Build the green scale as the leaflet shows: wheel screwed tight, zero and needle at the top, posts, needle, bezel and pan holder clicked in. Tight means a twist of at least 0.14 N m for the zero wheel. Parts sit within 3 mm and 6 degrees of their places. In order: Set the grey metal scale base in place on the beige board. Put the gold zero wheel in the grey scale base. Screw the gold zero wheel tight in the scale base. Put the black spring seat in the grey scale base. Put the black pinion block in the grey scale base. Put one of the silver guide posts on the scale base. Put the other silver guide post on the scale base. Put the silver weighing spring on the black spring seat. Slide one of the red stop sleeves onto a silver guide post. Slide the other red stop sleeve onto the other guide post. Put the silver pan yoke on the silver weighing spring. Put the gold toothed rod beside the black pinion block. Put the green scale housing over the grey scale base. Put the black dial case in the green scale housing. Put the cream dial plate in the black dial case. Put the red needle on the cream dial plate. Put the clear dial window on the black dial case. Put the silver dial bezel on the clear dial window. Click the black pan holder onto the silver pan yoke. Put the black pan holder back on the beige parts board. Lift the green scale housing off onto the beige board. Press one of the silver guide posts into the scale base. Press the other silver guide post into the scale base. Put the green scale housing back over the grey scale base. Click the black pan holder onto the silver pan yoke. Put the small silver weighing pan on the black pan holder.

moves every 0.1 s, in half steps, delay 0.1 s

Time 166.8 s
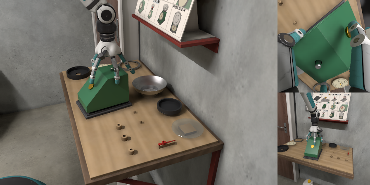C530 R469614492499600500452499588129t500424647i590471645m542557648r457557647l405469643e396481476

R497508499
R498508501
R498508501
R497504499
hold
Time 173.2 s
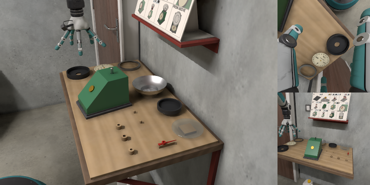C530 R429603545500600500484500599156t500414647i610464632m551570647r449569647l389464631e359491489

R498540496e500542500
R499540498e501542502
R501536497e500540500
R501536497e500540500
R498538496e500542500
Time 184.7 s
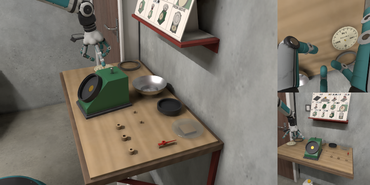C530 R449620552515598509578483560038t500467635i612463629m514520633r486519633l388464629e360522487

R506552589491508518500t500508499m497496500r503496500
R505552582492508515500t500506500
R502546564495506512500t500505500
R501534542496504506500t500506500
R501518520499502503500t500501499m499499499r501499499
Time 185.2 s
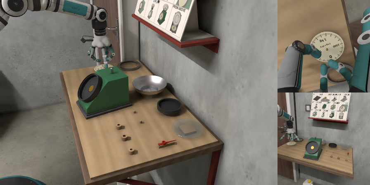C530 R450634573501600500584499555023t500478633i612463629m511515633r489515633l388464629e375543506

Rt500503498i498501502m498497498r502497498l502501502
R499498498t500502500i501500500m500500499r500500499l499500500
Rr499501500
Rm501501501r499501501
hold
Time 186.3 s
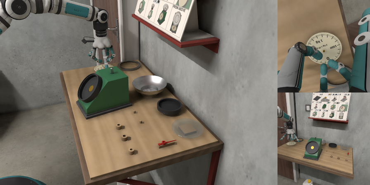C530 R450635575500600500584500554020t500482633i612464630m511515633r489514633l387463629e377546509

R496538497
R498532496
R499518498
R499504498
hold
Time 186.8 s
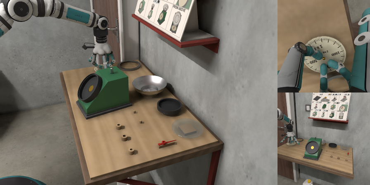C530 R450644575500600500584500554020t500482633i612464631m511515633r489514633l387464629e378549510

hold
R498500496t500502500m499498500r501499500
R498502496t500505500m497496500r503496500
Rt500505500m497496500
Rt500505500m497496500r503496500
R501498497t500505500m497495500r503496500
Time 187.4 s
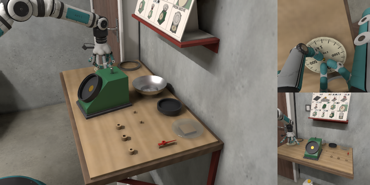C530 R449644575500600500584500554013t500486633i612464631m509512633r491512633l387464629e378548510

Rt500505500m497495500r503496500
Rt500505500m496495500r503496500
Rt500505500m495495501r504495500
Rt500502500m497498499r504496501
Rt500502497i501500499m497498496r503499497l501500501
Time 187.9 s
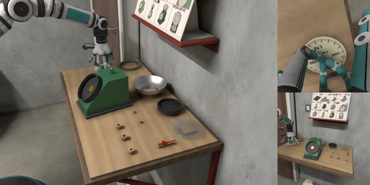C530 R450644575500600500584500554001t500493634i612464631m506506635r493507634l387464629e378549510

Rt500504495i498500501m496497494r503498495l504501503
Ri497501503r502499496l505501504
Ri496501503l506502505
Ri496501503l506502505
R498494496t500505496i496501503m496496496r504497496l506502505
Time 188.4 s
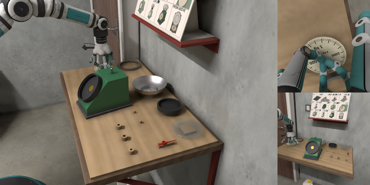C530 R450644575500600500584500554000t500493633i607465634m506506634r494506633l391465632e378549510

R496482488i497501502l506502505
R497468475501498497500l506502504
R492452448505498493500i499500500l506502504
R486442427508498489500l505502503
R483436412508498489500m495495495l506502503
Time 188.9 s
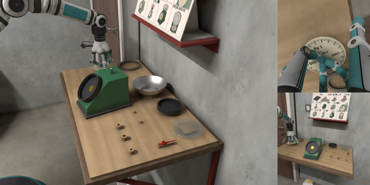C530 R449638570503600502583497555001t500493633i597468642m506506633r494506633l401468640e374541505

R483438410507498488500t500506495r505496496l505502503
R484440410508496485500r504497496l505502503
R483440410510496484500r505496496l505502502
R482440409510498484500t500505496m495496496r504497497l503501501
R480440410511496481500l502501501
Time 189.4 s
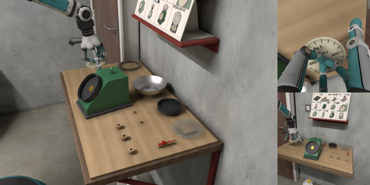C530 R444622546516598511580481556000t500493633i595469643m506506633r494506633l408470644e358521485

R479442408513496480500m495495495r505497496l501500500
R481446407512496479500r504497496
R484454403513496476500
R485462398512496474500
R491478395512496474500
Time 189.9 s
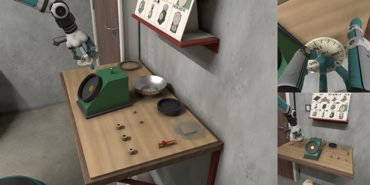C530 R440607522535591523572458556001t500493633i595469643m506506634r493506633l411471645e334511466

R495494395510496475500
R503512403506498477500
R509522413505500479500
R511530423504500485500r505496496
R513532427503498487500
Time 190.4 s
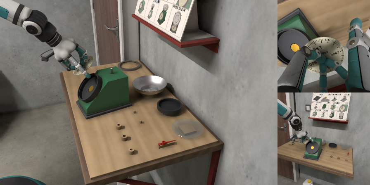C530 R440607496553578532559439553001t500493633i595469643m506506634r493506633l411471645e318510460

R516536432501498488500r504497496
R516538437501500488500
R515536448500500491500
R515530462501500493500
R508516480
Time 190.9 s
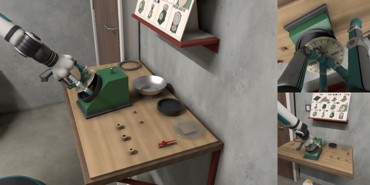C530 R444616478560572534552432552001t500493633i595469643m506506634r493506633l411471645e325510461

hold
R500498500
hold
hold
R497500499503498501500
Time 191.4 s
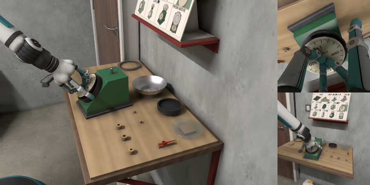C530 R445619476562571534551431551001t500493633i595469643m506506634r493506633l411471645e328510460

R497502499507494501500
R497502499511492499500
R499502498511492499500
R499500498511492499500
R497500499509494500500
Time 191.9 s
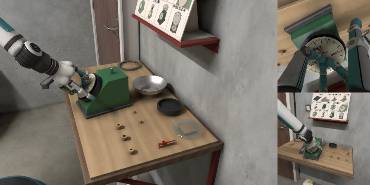C530 R445619476559568543548427549001t500493633i595469643m506506634r493506633l411471645e331510460

R497500499
hold
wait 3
R498500501
hold
hold
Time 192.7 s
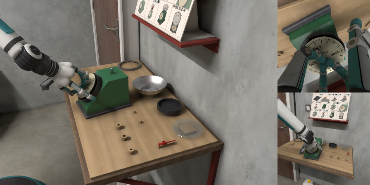C530 R444619476559567546547426548001t500493633i595469643m506506634r493506633l411471645e332510459

hold
R502502499
R505504502
R506506504
R505506502
R505506502
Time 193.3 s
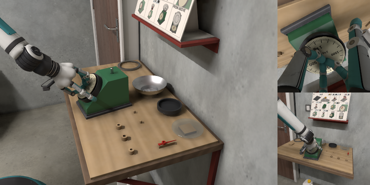C530 R445620477559567546547426548001t500493633i595469643m506506634r493506633l411471645e334510459

R505506502
R506506504
R506506504t500504497r505497496
R505506502
R505506502
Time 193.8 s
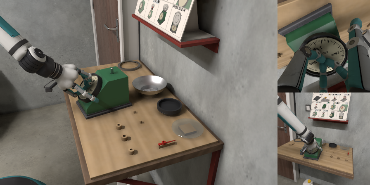C530 R447622478558567546547426548001t500493632i595469643m506506634r493506633l411471645e337511459

R508508503
R500500500t500505497m494494494r506495495
hold
Rt500505496
Rm494493493r505494494
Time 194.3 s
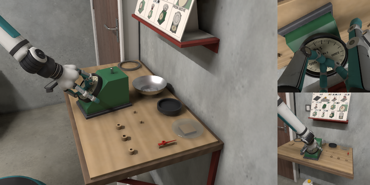C530 R447623478559567546547426548001t500493633i595469643m506507634r494507633l411471645e338511459

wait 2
Rt500504497m495495494r504495495
R499500498
R502502499
R503504501
R505506502m494494494r504494494
R505508502t500505497m494493494r505494494
R500500500t500505497r505493494
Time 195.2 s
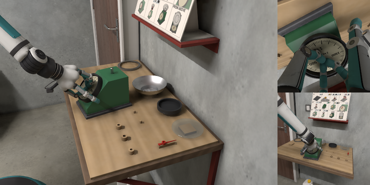C530 R448623478559566546547426548001t500493632i595469643m506507633r494507633l411471645e338511459

hold
Rm494493493
hold
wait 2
R496494496
R489488492
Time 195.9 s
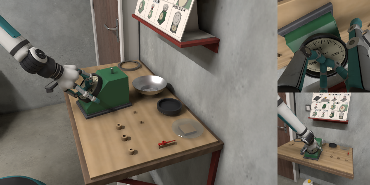C530 R447623478559567546547426548001t500493632i595469643m506507633r494507633l411471645e338511459

R486486489t500504497m494494494r504494494
R487486491t500503498m495495495r504495495
R491490495t500504497
Rt500504497
Rr504495495
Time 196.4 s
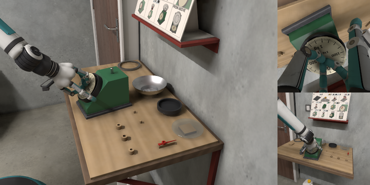C530 R445620476559567546547426548000t500493633i595469643m506506633r494506633l411471645e333510459

Rm496496496r504497497
hold
R499498498496500500500
R500498500490502503500
R499498503487504504500
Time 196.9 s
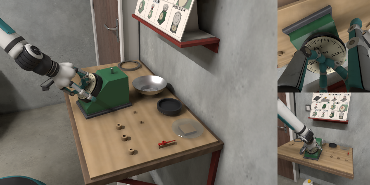C530 R445620476558568544547427549001t500493633i595469643m506506633r493506633l411471645e333510459

R499496503487506504500
R500496500488506504500
R502498499490504503500
R502498499m495496496
hold
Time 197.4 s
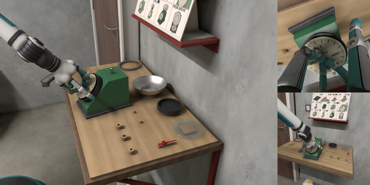C530 R445620476558574534552434555000t500493633i595469643m506506633r493506633l411471645e330510460

R499498498
hold
hold
R503502501
R505506502
R505506502
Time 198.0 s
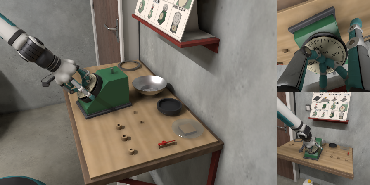C530 R445620476558574534552434555000t500493633i595469643m506506633r493506633l411471645e330510460

R505506502
R504506503
R504506503
R505506502
R506506504
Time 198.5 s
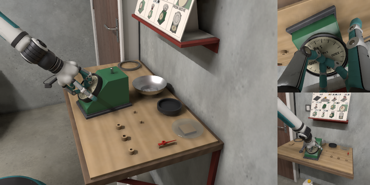C530 R447622477558574534552434555000t500493633i595469643m506506633r493506633l411471645e333510460

R506506504
R506506504
R505508502
R504506503
hold
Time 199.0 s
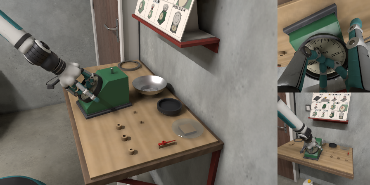C530 R448624478558574534552434555000t500493633i595469643m506506634r493506633l411471645e336511460

Rt500505497r505496496
R502502499t500505496m495495495
Rt500506496m494494495r506495495
Rt500504497i504499497m496495496r504496496
Rt500502499i501500499m498498499r501499499
R503504501t500499500i501500500m500501500r500501500
hold
Rt500498500m501501500r499501500
Rm501502500r499502500
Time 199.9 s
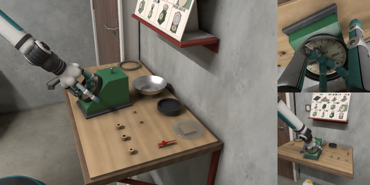C530 R449624478558574534552434555001t500492633i594469644m506506633r493506633l411471645e336511460

Rt500496500i504499498m502503500r498504500l496499498
Rt500493500i508497495m504507500r496507500l490497495
R497496499t500491500i512496491m506510499r495510500l484495491
R487480491503504501500t500491500i508497494m505509500r495509500l487496492
R477466485504508504500i507498495m503505500r498505500l488496492
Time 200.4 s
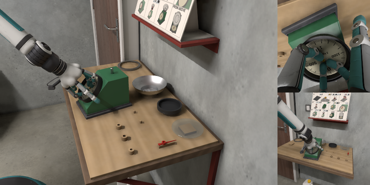C530 R449624479558574534552434555015t500485633i601467639m510512633r489513632l402468640e336511460

R479470488508516512500i506498495l491497493
R488482499513522518500l493498494
R495484507515526522500r500499500
R494482510515528522500i504499496l498499498
R493478512514530520500
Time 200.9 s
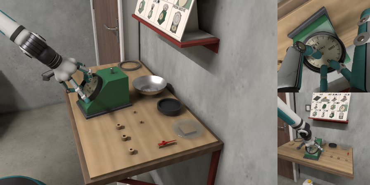C530 R445618477554578532567437539026t500479633i610464632m513517633r487518632l389464631e328510460

R493476512512530521500
R494478514512530521500i503499497
R495482513512528519500
R495484513509522513500
R497484513507516510500
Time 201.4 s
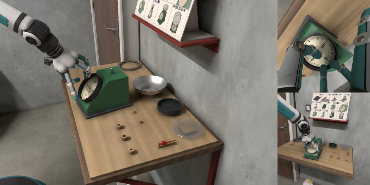C530 R443613481547584528585448511026t500479633i611464631m513517633r487517632l387463629e325510461

R499490507503508505500
hold
hold
hold
B500498500
B499492500
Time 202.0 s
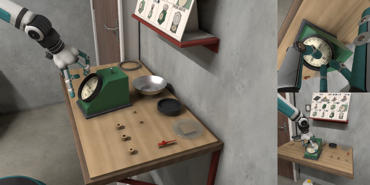C530 R442611483545585527588452504026t500479633i611464631m513517633r487517632l387463629e324510461

B498483500
B498474500
B497466500
R501500497 B496458500
B496451500
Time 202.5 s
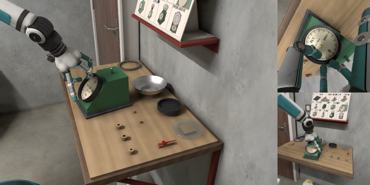C530 R447611473546585527588452504026t500479633i611464631m513517633r487517632l387463629e330510451

B496446500
B495441500
B494437500
B494434501
B494432501
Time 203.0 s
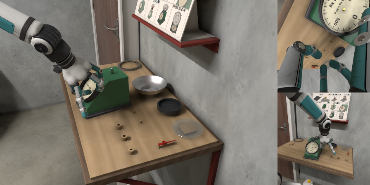C530 R462611447546585527588452504026t500479633i611464631m513517633r487517632l387463629e344510425

B494431500
B495432500
B495435500
B495438500
B495442500
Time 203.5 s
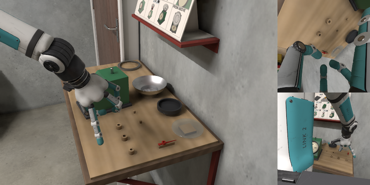C530 R479611414545585527588452504026t500479633i611464631m513517633r487517632l387463629e361510392

B495447500
B496454500
B496461500
B497469500
B498477500
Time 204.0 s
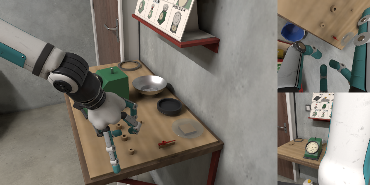C530 R492611390545585527588452504026t500479633i611464631m513517633r487517632l387463629e374510368

B499485500
hold
hold
hold
hold
